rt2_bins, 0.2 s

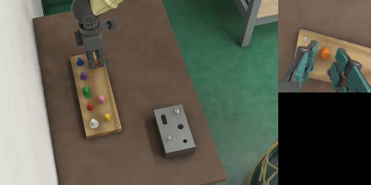R 907 -107 888, 0 0 -100, -35 94 0, 36. Camera 632 761 2097, 8 -53 -85, -99 -13 -2

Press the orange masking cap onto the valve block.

0 128 129 125 128 128 128 174
